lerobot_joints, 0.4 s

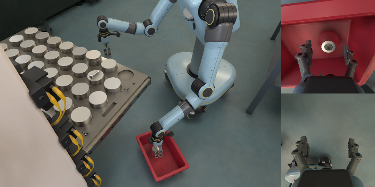R joints 55 0 84 0 -110 0, 628 -241 354, 0 0 -100, 0 -100 0, 104. L joints 32 18 52 21 -58 -10, 439 413 54, 0 0 -100, 4 -100 0, 87. Torso joints 5. Camera 652 953 1204, -15 -66 -74, -97 22 -1
{"right_j1.pos": 54.5, "right_j2.pos": 0.0, "right_j3.pos": 83.6, "right_j4.pos": -0.1, "right_j5.pos": -110.0, "right_j6.pos": 0.0, "right_grip.pos": 100, "left_j1.pos": 32.2, "left_j2.pos": 17.7, "left_j3.pos": 52.1, "left_j4.pos": 20.9, "left_j5.pos": -58.0, "left_j6.pos": -10.3, "left_grip.pos": 84, "t1.pos": 5.1}

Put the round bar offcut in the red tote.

{"right_j1.pos": 54.5, "right_j2.pos": 0.0, "right_j3.pos": 83.6, "right_j4.pos": -0.1, "right_j5.pos": -110.0, "right_j6.pos": 0.0, "right_grip.pos": 100, "left_j1.pos": 22.6, "left_j2.pos": 22.9, "left_j3.pos": 75.1, "left_j4.pos": 24.2, "left_j5.pos": -70.7, "left_j6.pos": -4.4, "left_grip.pos": 84, "t1.pos": 5.2}
